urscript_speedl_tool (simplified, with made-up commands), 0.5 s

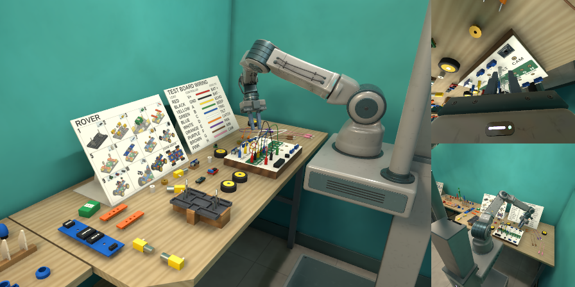R 194 508 1449, 16 88 -45, 95 -1 32, 22. Base. Camera 609, 1 38 93, 100 -2 0

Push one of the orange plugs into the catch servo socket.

speedl(in_tool([0.029, 0.006, -0.005, -0.24, 0.33, -0.58]), a=5)
rq_move(204)
set_base([0.000, 0.000, 0.000])
